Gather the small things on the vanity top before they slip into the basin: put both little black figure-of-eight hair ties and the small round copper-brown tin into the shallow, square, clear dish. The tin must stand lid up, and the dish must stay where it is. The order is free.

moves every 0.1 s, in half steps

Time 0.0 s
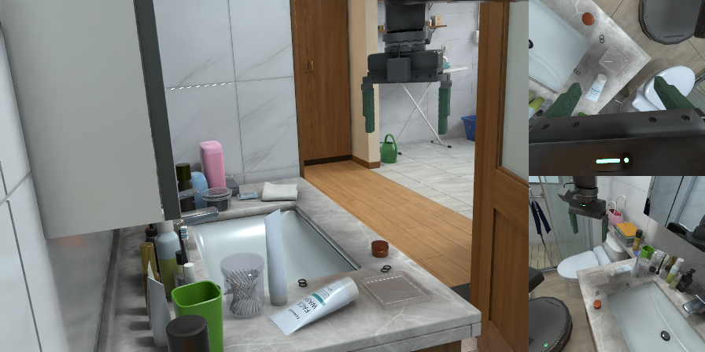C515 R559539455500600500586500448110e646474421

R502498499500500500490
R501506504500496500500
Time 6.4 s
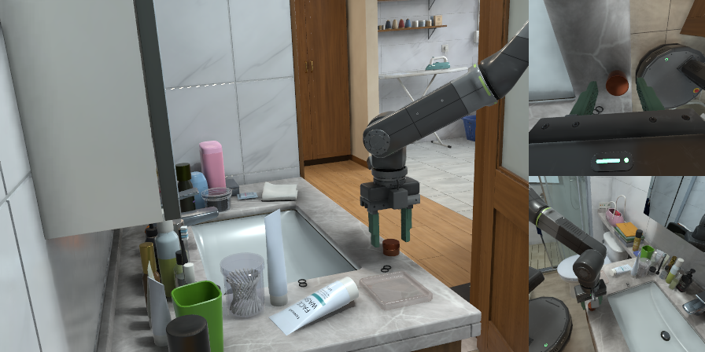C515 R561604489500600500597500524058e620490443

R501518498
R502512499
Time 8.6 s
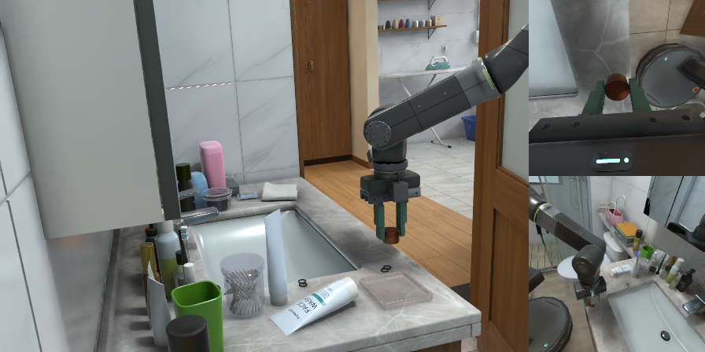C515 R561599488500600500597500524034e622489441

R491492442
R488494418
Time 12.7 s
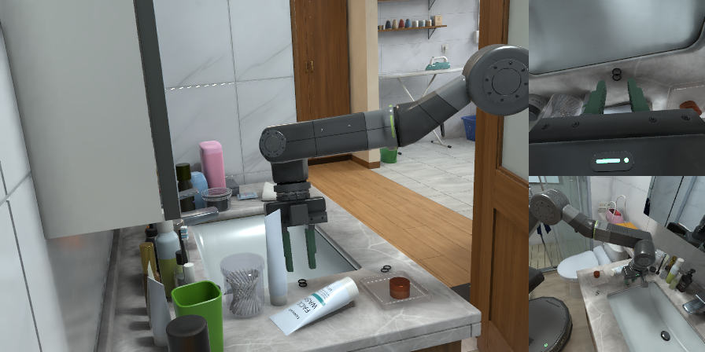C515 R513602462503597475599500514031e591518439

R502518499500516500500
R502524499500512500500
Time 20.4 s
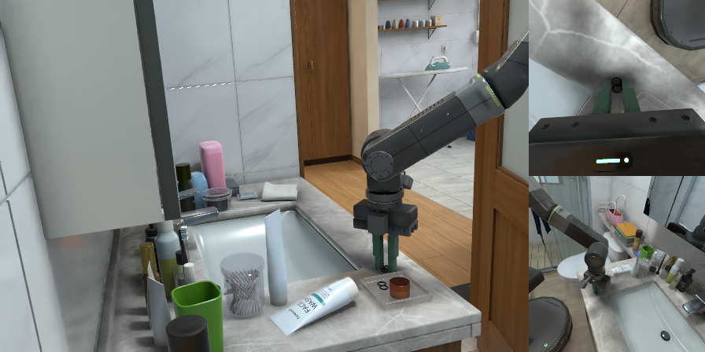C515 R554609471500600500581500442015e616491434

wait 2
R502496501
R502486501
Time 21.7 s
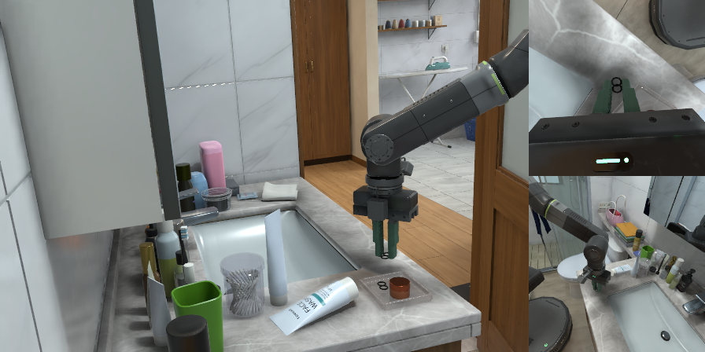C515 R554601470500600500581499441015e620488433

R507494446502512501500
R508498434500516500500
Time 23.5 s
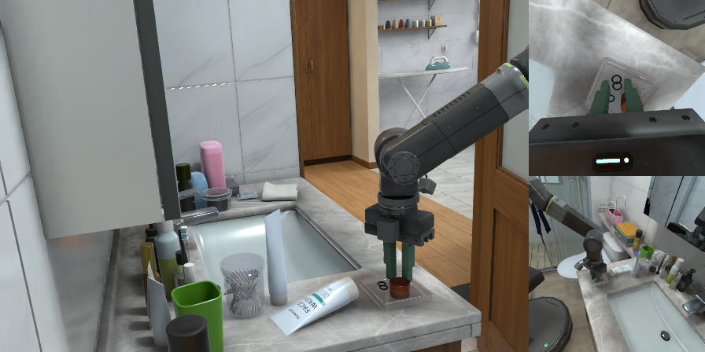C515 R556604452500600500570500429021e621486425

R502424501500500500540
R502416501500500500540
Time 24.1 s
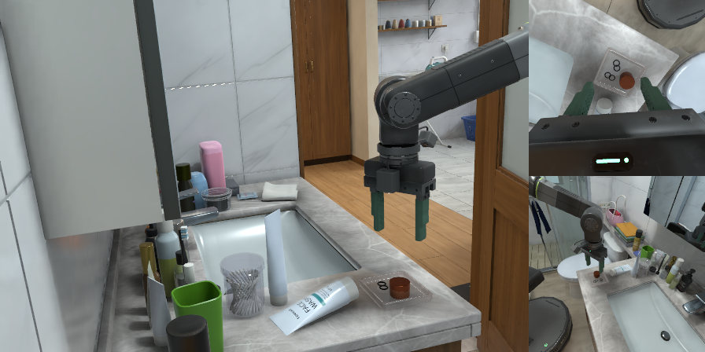C515 R556582452500600500570500429070e632480423

R500478500
R502490499
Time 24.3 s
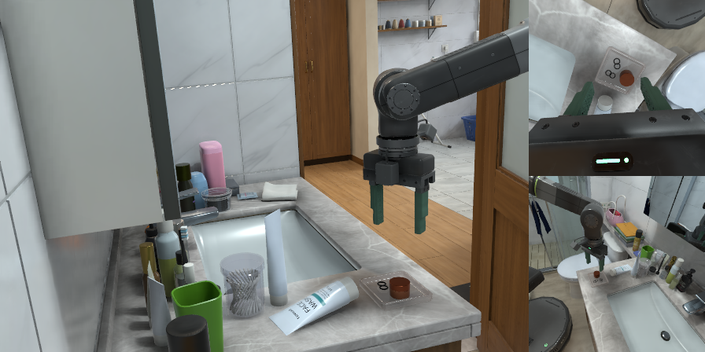C515 R556580453500600500570500429070e633479423

R502496499
hold
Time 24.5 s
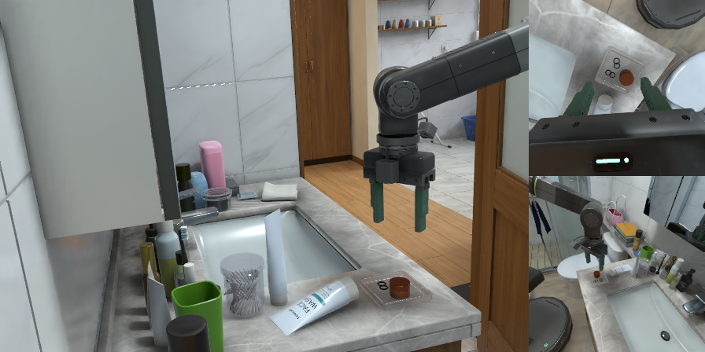C515 R556579452500600500570500429070e633479423

hold
hold
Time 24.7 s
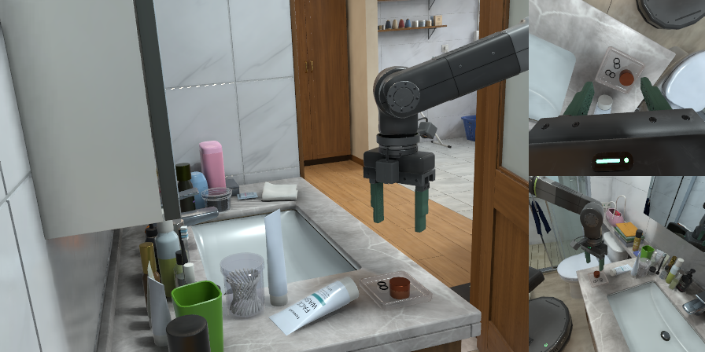C515 R556579453500600500570500429070e633479423

hold
hold
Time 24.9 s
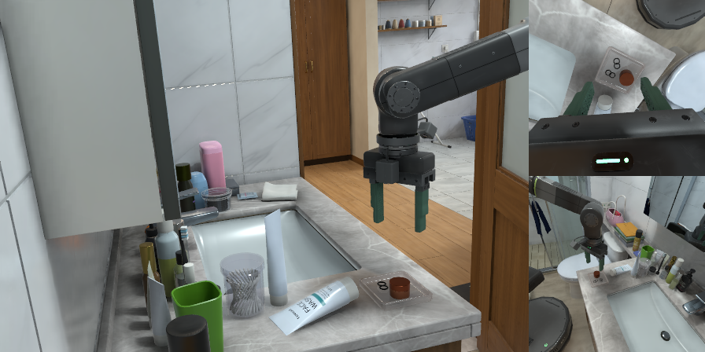C515 R556579453500600500570500429070e633479423

hold
hold
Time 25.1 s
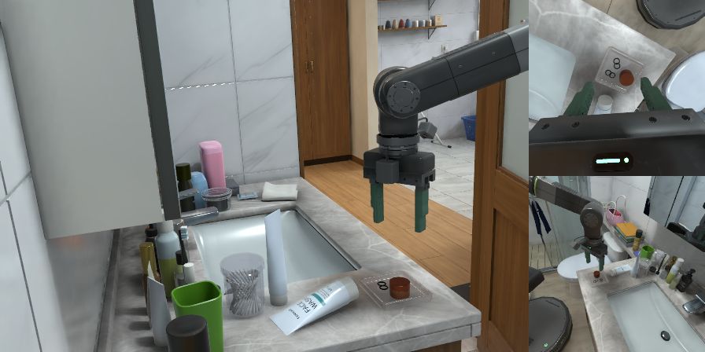C515 R556579453500600500570500429070e633479423

done
